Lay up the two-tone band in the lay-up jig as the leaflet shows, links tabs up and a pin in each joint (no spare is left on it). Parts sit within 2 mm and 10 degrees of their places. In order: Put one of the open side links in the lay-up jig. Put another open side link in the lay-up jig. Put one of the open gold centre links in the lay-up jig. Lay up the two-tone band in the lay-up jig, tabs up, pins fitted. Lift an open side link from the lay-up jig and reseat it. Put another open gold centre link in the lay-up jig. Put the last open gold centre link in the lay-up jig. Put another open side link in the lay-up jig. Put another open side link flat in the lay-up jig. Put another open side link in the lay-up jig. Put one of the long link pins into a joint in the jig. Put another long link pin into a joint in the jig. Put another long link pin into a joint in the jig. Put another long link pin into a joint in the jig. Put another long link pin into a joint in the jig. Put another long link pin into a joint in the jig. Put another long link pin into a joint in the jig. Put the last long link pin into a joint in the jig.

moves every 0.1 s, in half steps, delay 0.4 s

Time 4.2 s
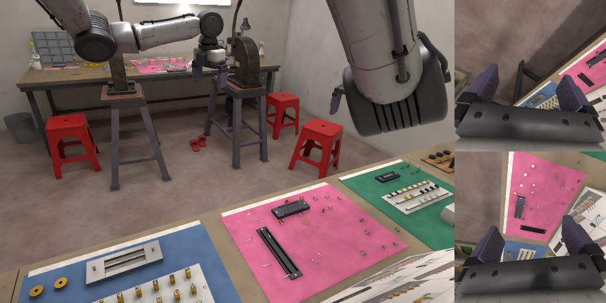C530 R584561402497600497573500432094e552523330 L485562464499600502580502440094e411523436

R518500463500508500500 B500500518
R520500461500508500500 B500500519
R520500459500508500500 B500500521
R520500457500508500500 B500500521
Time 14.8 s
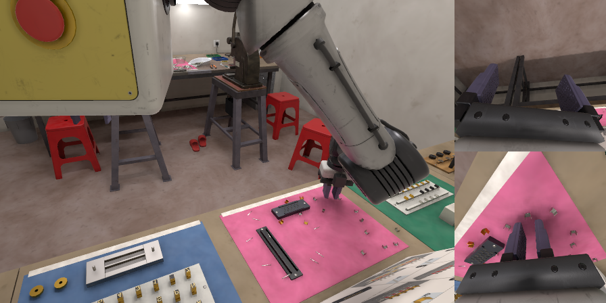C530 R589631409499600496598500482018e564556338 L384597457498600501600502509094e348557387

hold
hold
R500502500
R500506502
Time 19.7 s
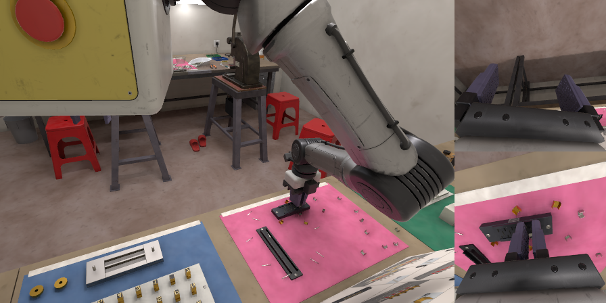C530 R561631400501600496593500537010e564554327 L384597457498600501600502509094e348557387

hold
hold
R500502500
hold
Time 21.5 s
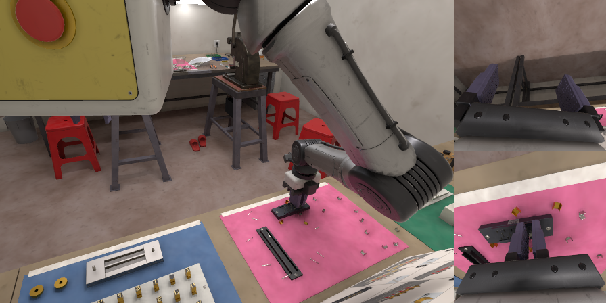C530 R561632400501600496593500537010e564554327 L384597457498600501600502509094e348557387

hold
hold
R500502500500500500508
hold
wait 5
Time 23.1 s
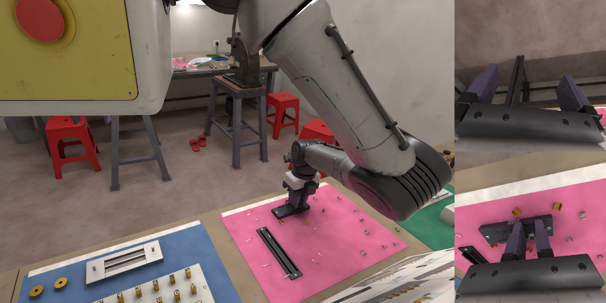C530 R561632400501600496593500537018e564554327 L384597457498600501600502509094e348557387

R556492492500466500500
R558500491500466500500
R554508492500466500500
R544516492500468500500
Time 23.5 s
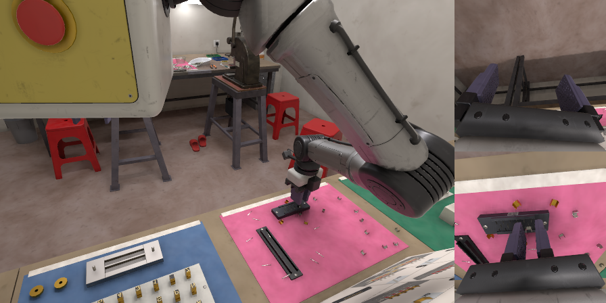C530 R563628400502600497586500550018e568550327 L384597457498600501600502509094e348558387

R526518495500468500500
R510514500500472500500
R502512502500484500500
R500512500
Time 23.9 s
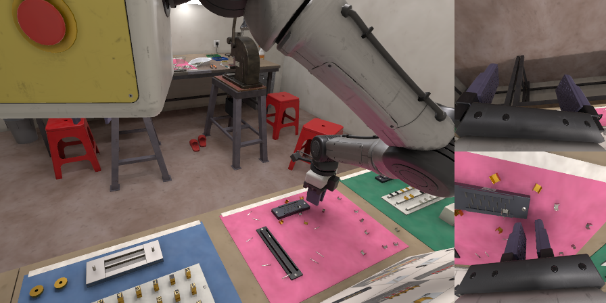C530 R575628399503600497571500570018e575543328 L384597457498600501600502509094e348558387

R498510498
R500506498
hold
hold
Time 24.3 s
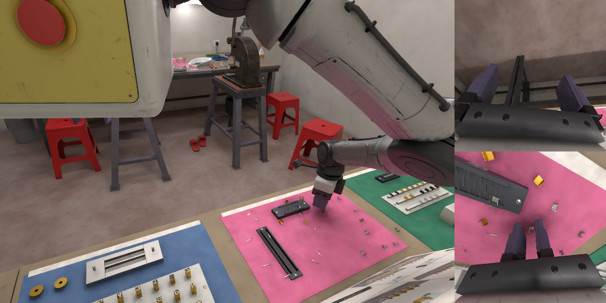C530 R579631399503600498556500583018e576541331 L384597457498600501600502509094e348558387

hold
R500504500
R500508500
R500510502
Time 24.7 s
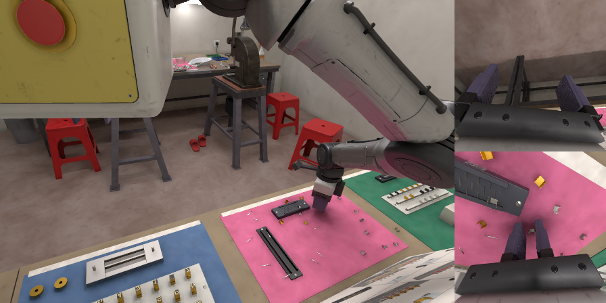C530 R579633399503600498556500583018e576542331 L384597457498600501600502509094e348558387

R500510502
R500506500
R500504498
hold
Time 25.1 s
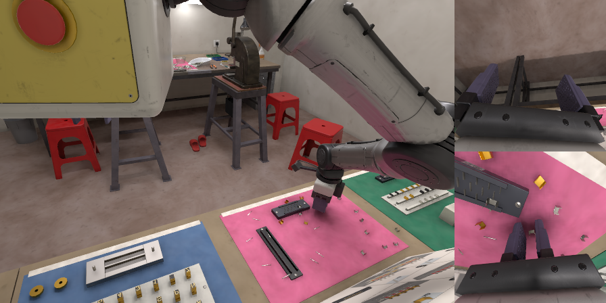C530 R579634399503600498556500583018e576543331 L384597457498600501600502509094e348558387

hold
R500500500500500500497
hold
hold
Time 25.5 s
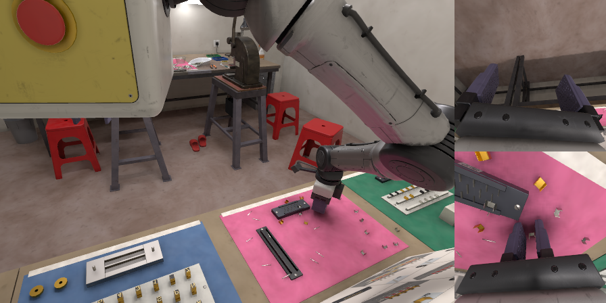C530 R579635399503600498556500583018e575544332 L384597457498600501600502509094e348558387

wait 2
R500500500500500500497
hold
R500500500500500500497
hold
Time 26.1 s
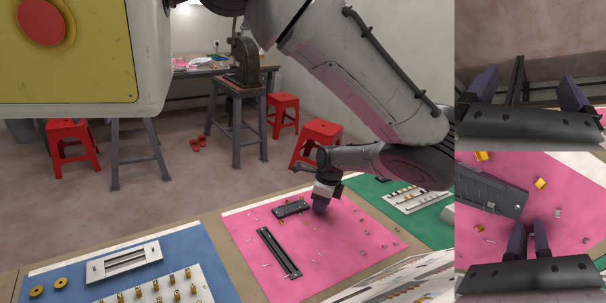C530 R579635399503600498556500583015e575544332 L384597457498600501600502509094e348558387

hold
hold
hold
R500494502
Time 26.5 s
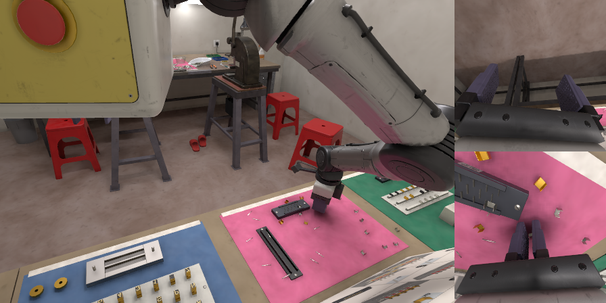C530 R579635399503600498556500583010e575544332 L384597457498600501600502509094e348558387

R500486502
R500480500500508500500
R496476498500518500500
R478472497500526500500e493502480
R458470496500528500500
R440478495500528500500
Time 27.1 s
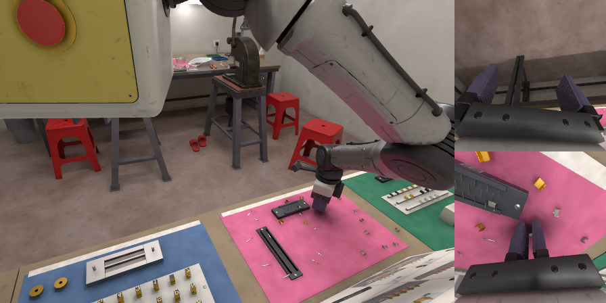C530 R579634399503600498556500583010e575543332 L384597457498600501600502509094e348558387

R432488495500528500500
R428496495500528500500
R428500495500528500500
R434504495500528500500
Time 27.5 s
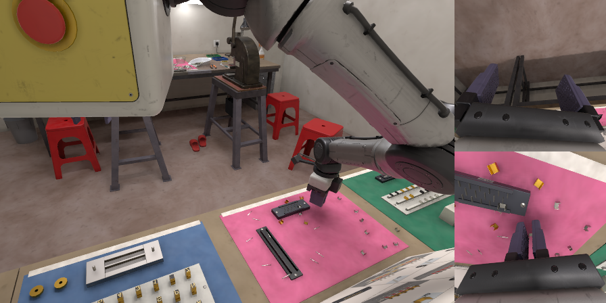C530 R574628398503600497570500572010e575542328 L384597457498600501600502509094e348558387

R444506496500526500500
R462508498500526502500
R480510499500522502500
R494510498500514500500
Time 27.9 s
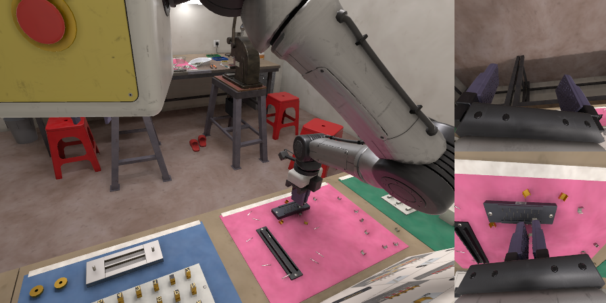C530 R559626396502600497583500556010e569548324 L384597457498600501600502509094e348558387

R500510500
hold
R500504500
R500502500
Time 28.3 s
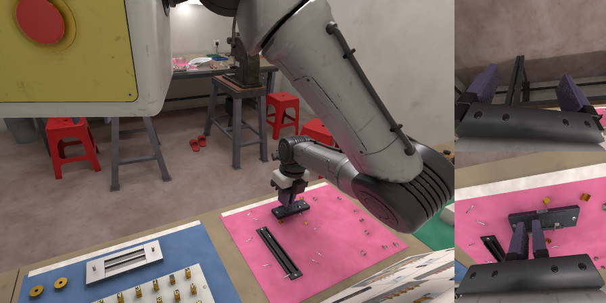C530 R550628395501600497592500539010e562554321 L384597457498600501600502509094e348558387

hold
hold
R500502500
R500506500
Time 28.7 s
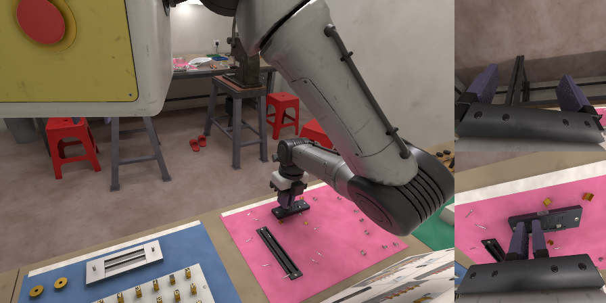C530 R550629395501600497593500537010e561555322 L384597457498600501600502509094e348558387

R500508500
R500506500
R500506500
R500506500
hold
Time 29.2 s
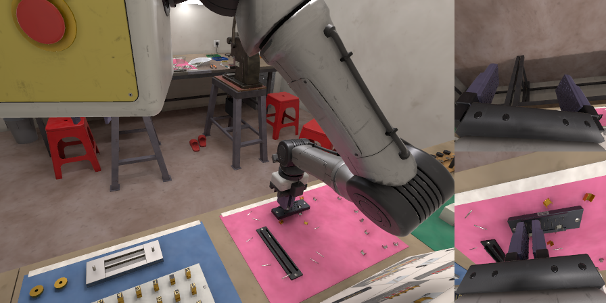C530 R550630395501600497593500537010e561555322 L384597457498600501600502509094e348558387

R500502500
hold
hold
hold
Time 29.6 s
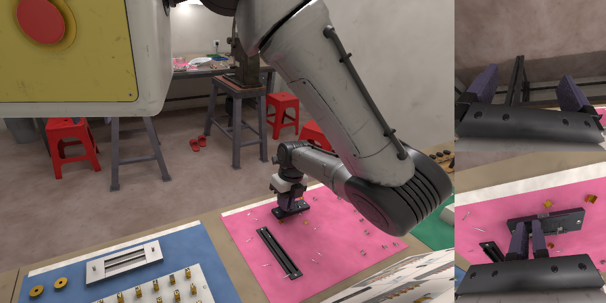C530 R550631395501600497593500537010e560556322 L384597457498600501600502509094e348558387

R500500502500500500508
hold
R500500500
hold
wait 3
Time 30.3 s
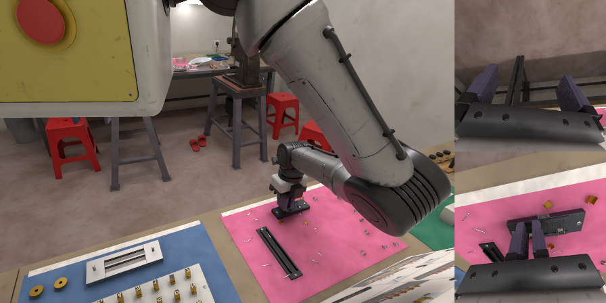C530 R550632395501600497593500537010e560556322 L384597457498600501600502509094e348558387

hold
R500494500
R500486500
R506482500500506500500
R516482501500512500500
R536484502498516500500
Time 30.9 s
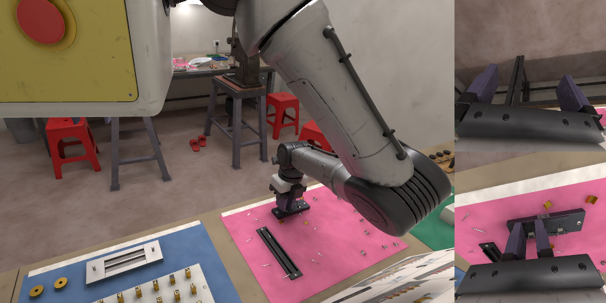C530 R550631395501600497593500537018e560556322 L384597457498600501600502509094e348558387

R558486503498518500500e508492498
R574490507500520500500
R576496505500520500500
R576498507500520500500
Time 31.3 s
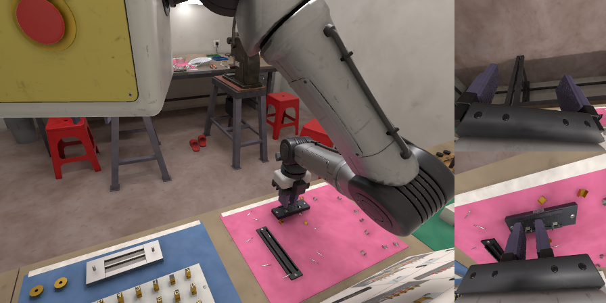C530 R552628395501600497595500532018e561555321 L384597457498600501600502509094e348558387

R578498507500520500500
R578500507500520500500
R578502505500520498500
R578502507500520498500
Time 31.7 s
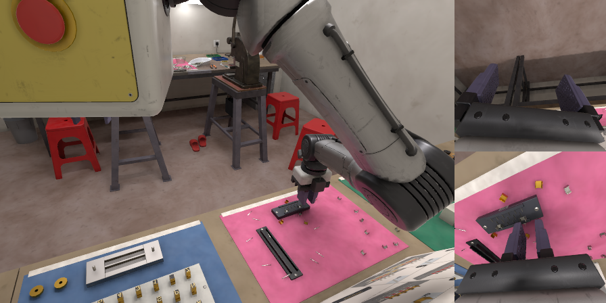C530 R568626396500600496598501518018e564553322 L384597457498600501600502509094e348558387

R576504507502520500500
R578506507500520500500
R576508505500520500500
R568510505500520498500
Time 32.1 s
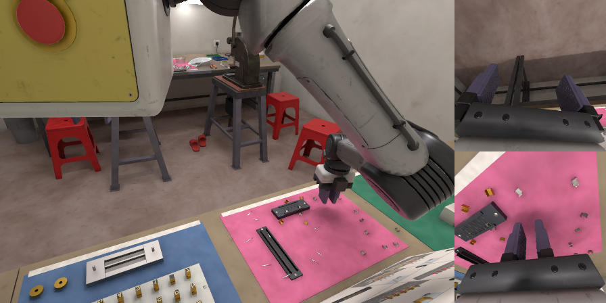C530 R584626397500600496600500503018e567551325 L384597457498600501600502509094e348558387

R558512503500520498500
R536514502500516498500
R518514501500514500500
R504514500500508500500
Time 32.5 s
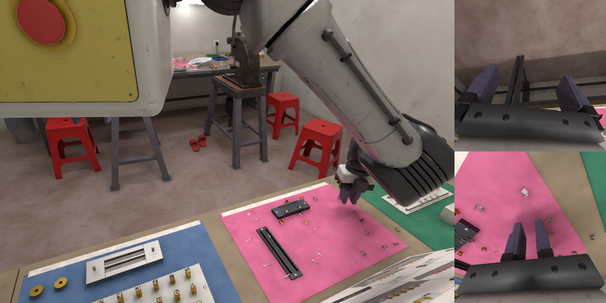C530 R600628398498600496599501487018e569551331 L384597457498600501600502509094e348558387

R500512500 L500500500
R500510500
R500506500
hold
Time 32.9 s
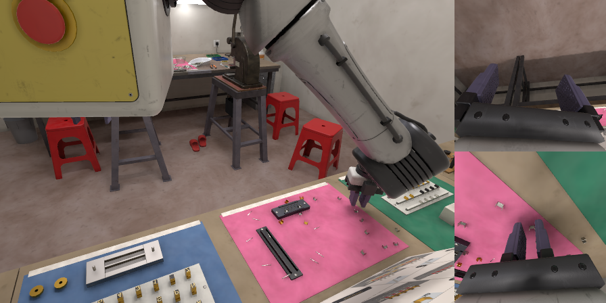C530 R607631398498600496597501476018e569552337 L384597457498600501600502509094e348558387

hold
hold
R500506500
R500510500
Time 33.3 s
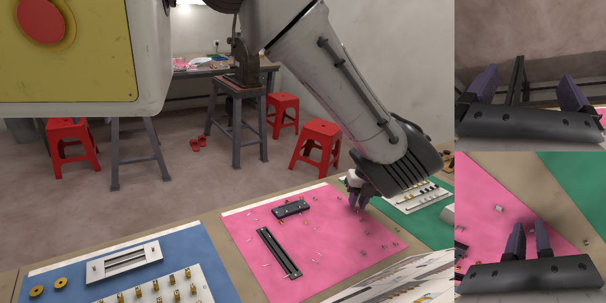C530 R607633398499600496597500476018e568552338 L384597457498600501600502509094e348558387

R500510500
R500508500
R500506500
R500506500
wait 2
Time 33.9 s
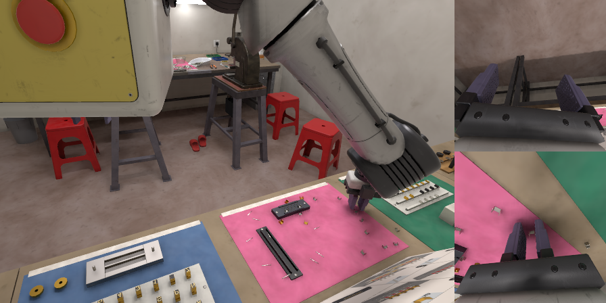C530 R607634398499600496597500476018e568553339 L384597457498600501600502509094e348558387

R500500500500502500497
hold
R500500500500500500500
R500498500500500500497
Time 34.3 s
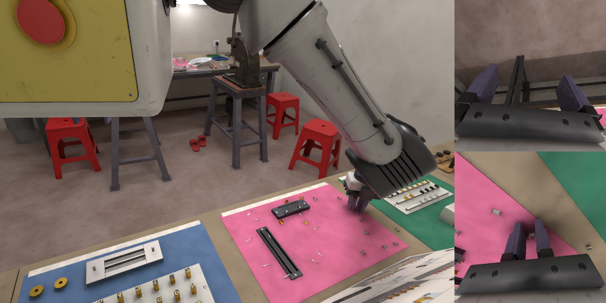C530 R607635398499600496597500476018e567554339 L384597457498600501600502509094e348558387

hold
R500500500500500500497
hold
hold
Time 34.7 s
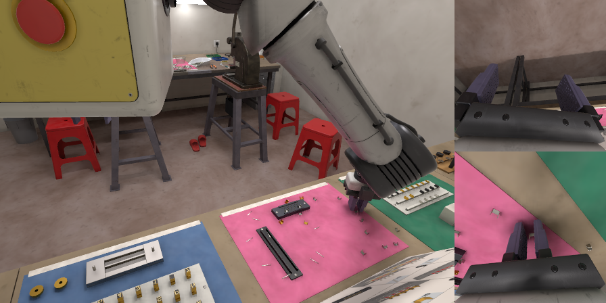C530 R607635398499600496597500475012e567554339 L384597457498600501600502509094e348558387

hold
hold
R500494500
R500486500500498500500
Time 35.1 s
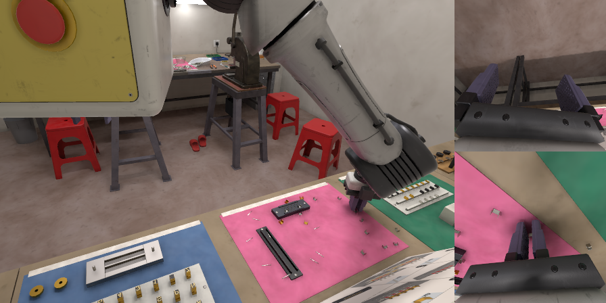C530 R607635398499600496597500475010e567554339 L384597457498600501600502509094e348558387

R500480500500494500500
R494476500500488500500
R474474497500484500500
R452474496500480500500
R434482495500480500500
R428488497500480500500
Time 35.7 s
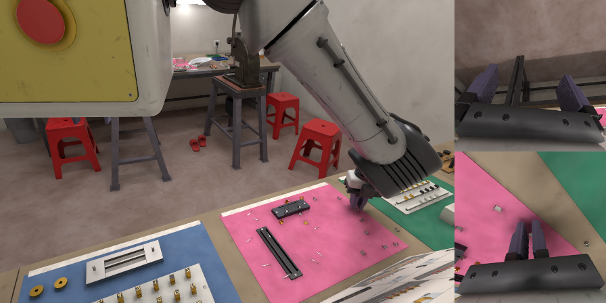C530 R607633398499600496597500477010e568552338 L384597457498600501600502509094e348558387

R424494497500480502500
R424496495500480502500
R424496495500480500500
R424498495500480500500
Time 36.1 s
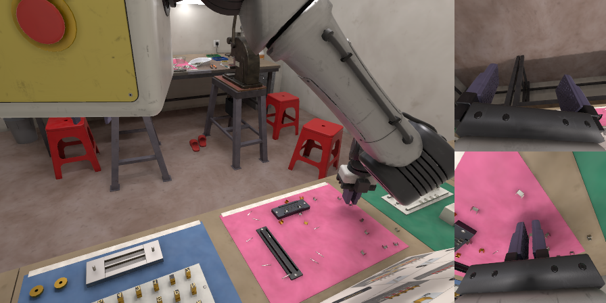C530 R598627398500600496600500490010e569550331 L384597457498600501600502509094e348558387

R424500495500480500500
R424500495500480502500e483512487
R424502495500480502500
R426504495500480500500
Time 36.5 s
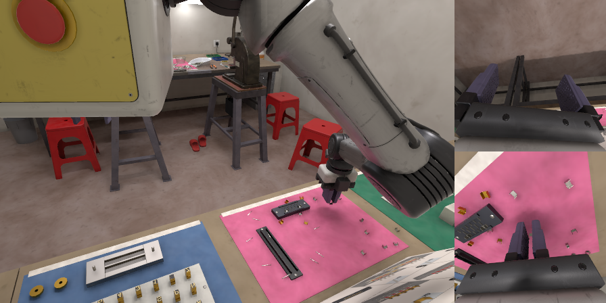C530 R582626397500600496600500505010e567551325 L384597457498600501600502509094e348558387

R432506497500480500500
R442506497500482500500
R460506498500484500500
R478508499500486500500
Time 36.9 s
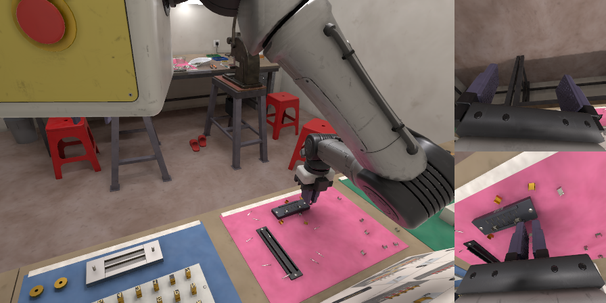C530 R566626397500600496598500520010e564553322 L384597457498600501600502509094e348558387

R492508500500490502500
R498508500
R500508500
hold
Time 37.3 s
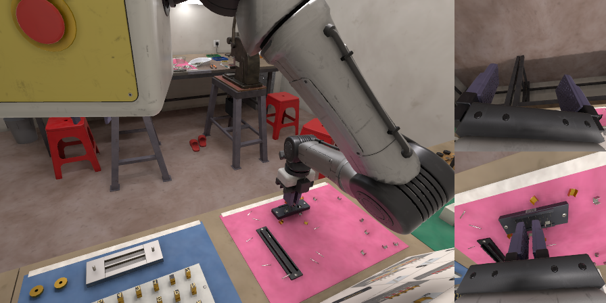C530 R554627396501600496594500533010e562554322 L384597457498600501600502509094e348558387

hold
hold
R502502500
R502506500
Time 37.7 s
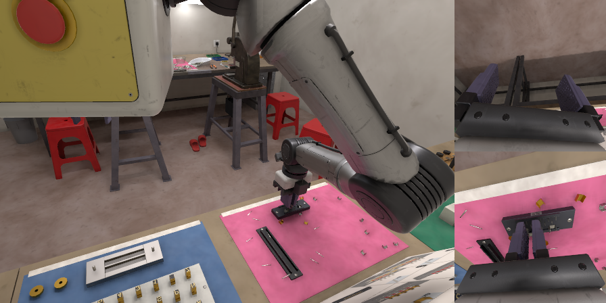C530 R553629396501600497593501537010e562555322 L384597457498600501600502509094e348558387

R500508500
R500508500
R500506500
R500504500
hold
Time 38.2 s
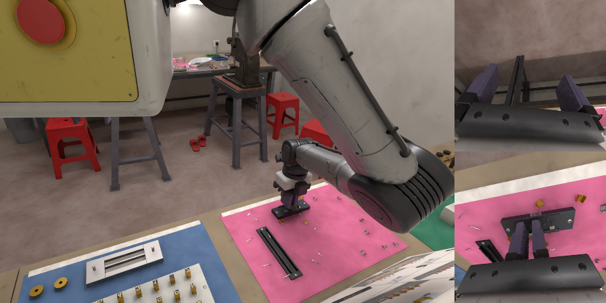C530 R553630396501600496593501537010e562555323 L384597457498600501600502509094e348558387

R500502500
hold
hold
hold
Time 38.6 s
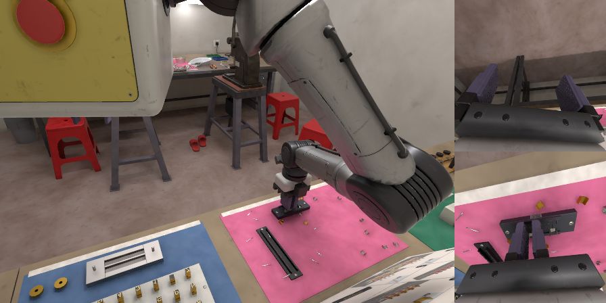C530 R553631396501600497593501537010e561556323 L384597457498600501600502509094e348558387

hold
hold
hold
hold
hold
R498500500
hold
hold
hold
hold
hold
R500500500500500500508
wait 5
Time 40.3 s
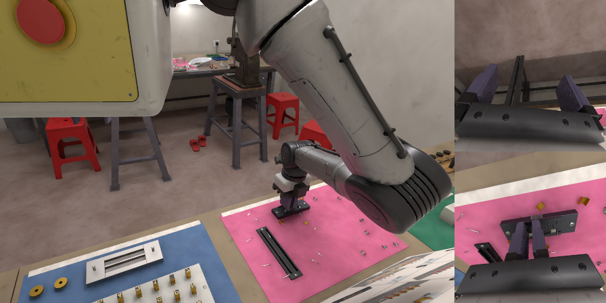C530 R553632396501600497593501537010e561556323 L384597457498600501600502509094e348558387

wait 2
R500494500
R502486500
R506482500
R514482499500498500500
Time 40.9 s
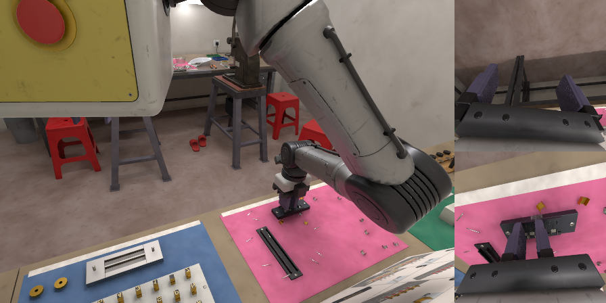C530 R553632396501600497593501537018e561556323 L384597457498600501600502509094e348558387

R534484497
R552488494500496500500
R566492491
R570496489500496500500
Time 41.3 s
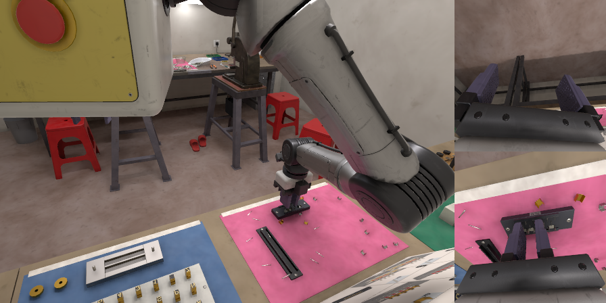C530 R554629396501600497593501537018e562555323 L384597457498600501600502509094e348558387

R572498489
R572498491500496500500
R572500491e516482503
R570500493500496498500
